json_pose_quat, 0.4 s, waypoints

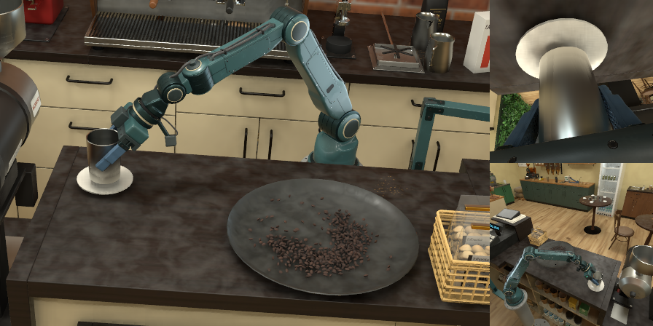R 333 -554 75, 15 -67 -72, 97 22 0, 73. Camera 1856 -259 1019, -85 1 -53, -3 100 6
{"arm": {"position": [0.333, -0.554, 0.075], "rotation": [0.290, 0.578, 0.727, -0.232], "gripper": 0.073}}

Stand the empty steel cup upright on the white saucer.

{"arm": {"position": [0.333, -0.554, 0.062], "gripper": 0.063}}
